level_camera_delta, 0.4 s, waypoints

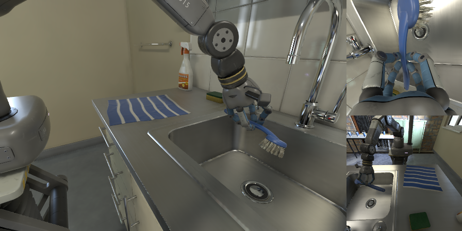R 205 180 395, 52 85 12, -74 37 57, 19, tips 0 -16 121, 13 0 122, 0 17 121, -15 0 124. Camera 1150, 0 38 93, 100 0 0

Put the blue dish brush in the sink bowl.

R503636489500501500485t500512493i478500486m500483491r525500483
